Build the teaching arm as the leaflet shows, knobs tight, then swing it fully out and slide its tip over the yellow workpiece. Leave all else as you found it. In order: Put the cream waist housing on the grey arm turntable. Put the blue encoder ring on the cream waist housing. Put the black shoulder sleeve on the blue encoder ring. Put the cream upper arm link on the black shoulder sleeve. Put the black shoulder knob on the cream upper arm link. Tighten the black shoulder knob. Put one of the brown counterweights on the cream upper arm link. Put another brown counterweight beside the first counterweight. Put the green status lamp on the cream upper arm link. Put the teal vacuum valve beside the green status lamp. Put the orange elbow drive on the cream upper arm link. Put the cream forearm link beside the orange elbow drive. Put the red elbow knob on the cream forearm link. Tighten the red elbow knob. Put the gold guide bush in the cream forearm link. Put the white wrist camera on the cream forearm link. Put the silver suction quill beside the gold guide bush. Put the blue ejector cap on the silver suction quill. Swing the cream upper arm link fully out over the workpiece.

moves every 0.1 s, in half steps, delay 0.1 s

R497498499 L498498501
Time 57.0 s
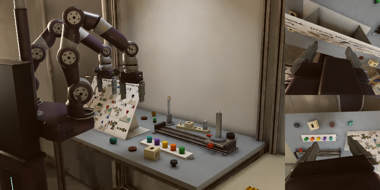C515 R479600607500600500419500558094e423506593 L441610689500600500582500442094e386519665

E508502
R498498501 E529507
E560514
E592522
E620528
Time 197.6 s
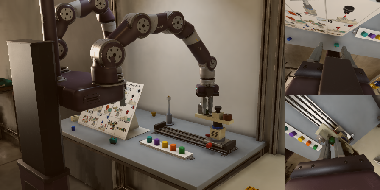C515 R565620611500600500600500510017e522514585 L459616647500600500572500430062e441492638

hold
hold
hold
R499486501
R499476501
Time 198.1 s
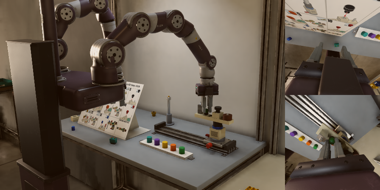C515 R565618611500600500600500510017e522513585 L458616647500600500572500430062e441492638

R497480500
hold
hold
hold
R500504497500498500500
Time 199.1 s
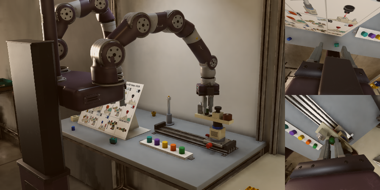C515 R566618611500600500599500511017e522513584 L458616647500600500572500430062e441492638

hold
R496518499
hold
hold
R496504499
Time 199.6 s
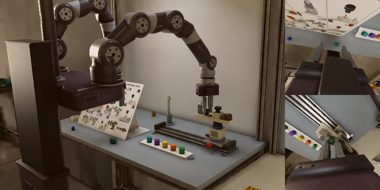C515 R565619611500600501599499511017e522514584 L458616647500600500572500430062e441492638

R496494499
R494492500
R493492501
R494496500
R496502499
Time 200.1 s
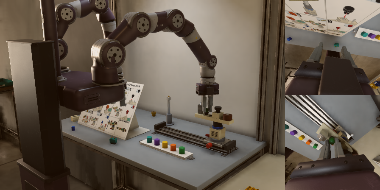C515 R565618611500600500599500511017e522512584 L459616647500600500572500430062e441492638

R497506500
R499508499
R499512499
R499514499
R499516499
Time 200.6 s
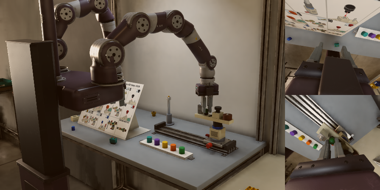C515 R565619611500600501599500511017e522513585 L458616647500600500572500430062e441492638

hold
hold
hold
R494510497
R494514497
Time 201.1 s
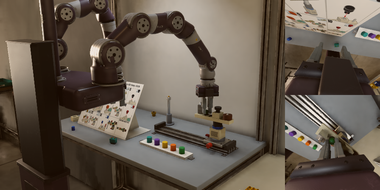C515 R565620611500600501599500511017e522514585 L458616647500600500572500430062e441492638

hold
hold
R494506497
R493498496
R494494497
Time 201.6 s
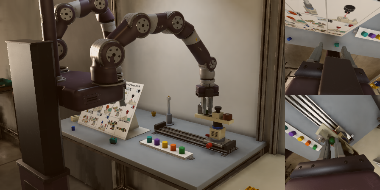C515 R565620611500600501599500511017e522514585 L458616647500600500572500430062e441492638

R494492497
hold
hold
R494492500
hold
R496496499 L496502499500506500500
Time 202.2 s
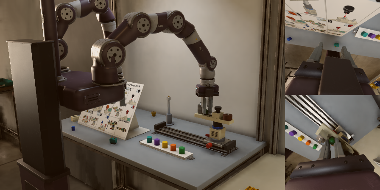C515 R565619611500600500599500511017e522513585 L459616647500600500572500430062e441492638

R497506500 L493514487500532500500
R497514500 L492526474499560499503
R497512500 L490532470499582499500
Re504510504 L487534470500596500495e510532485
R496504499 L492532472500600500500
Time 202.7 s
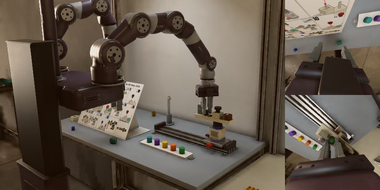C515 R565620611500600500599500511017e522514585 L457621642500600500537500407065e444496636

R494500497500500500514 L495528475500600500497
R496498499500500500508 L493526476500600500500
R496492499 L489528474499600499500
R492466494 L489526474500600497500
R485440487 L489526474501600499500
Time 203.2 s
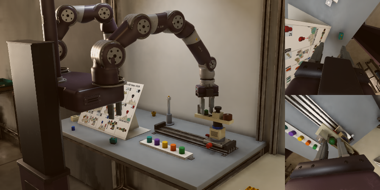C515 R565620611500600500599500511031e522513585 L455630635500600500444500417057e447503632

R470424473 L489528474500600500503
R456424456499498501504 L490530476500598500500
R451434445 L493530479499590499496
R451444442 L493528482499582499500
R452454446 L492530486501572499500
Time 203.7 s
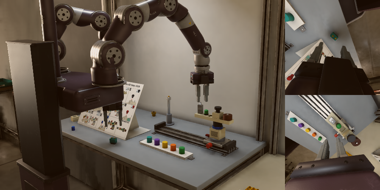C515 R557602602501600501599499512025e514495577 L453639628500600500400500497056e445512626

R456462453 L492534489501558499500
R462470462 L494532494499538499500
R469480472 L496528499499518499500
R480490486 L497516500500506500500
hold
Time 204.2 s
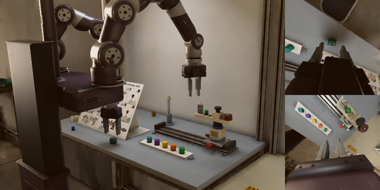C515 R546593590500600500599500512025e505483569 L452648626500600500410500544056e444521624

hold
hold
L497500500
hold
hold
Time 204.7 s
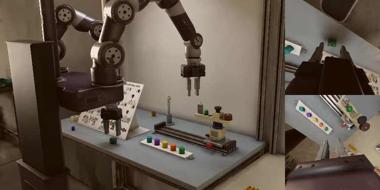C515 R546592590500600500599500512025e504483569 L452648626500600500410500544056e444522624

R497496500
hold
hold
hold
L497518497500500500496
L499538496
